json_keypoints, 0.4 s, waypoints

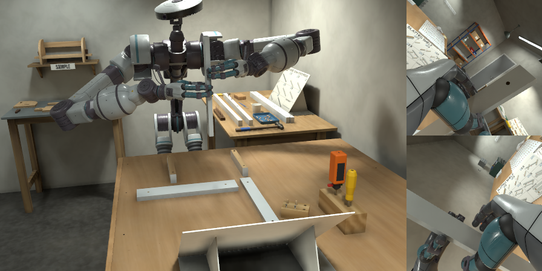R 638 56 1192, 0 100 2, 100 0 -2, 72, tips 22 12 153, 30 104 155, 6 104 154. L 641 76 1257, 0 -100 -7, -100 0 0, 38, tips 22 -27 153, 29 -86 154, 6 -86 154. Base. Camera 2153 -198 1496, -94 15 -31, 16 99 -3
{"right": {"points": [638.3, -63.8, 1189.5, 592.4, 56.1, 1192.9, 684.0, 56.2, 1191.5], "thumb": [21.7, 12.0, 152.8], "index": [29.7, 103.8, 154.5], "middle": [5.7, 104.3, 154.2]}, "left": {"points": [641.2, 195.7, 1265.8, 611.6, 76.1, 1256.9, 669.9, 75.9, 1256.8], "thumb": [21.7, -26.9, 152.8], "index": [29.3, -85.5, 154.0], "middle": [5.6, -85.7, 154.5]}, "base": [0.0, 0.0, 0.000]}

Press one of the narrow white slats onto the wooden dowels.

{"right": {"points": [637.9, -64.2, 1190.3, 599.8, 55.8, 1192.7, 676.1, 55.8, 1191.7], "thumb": [21.4, 20.7, 152.8], "index": [29.7, 95.8, 154.5], "middle": [5.8, 96.4, 154.3]}, "left": {"points": [641.0, 195.8, 1266.2, 618.7, 76.2, 1257.3, 662.5, 76.0, 1257.3], "thumb": [25.6, -66.2, 139.6], "index": [29.6, -60.0, 146.0], "middle": [5.8, -71.7, 149.9]}, "base": [-0.1, -0.2, 0.000]}
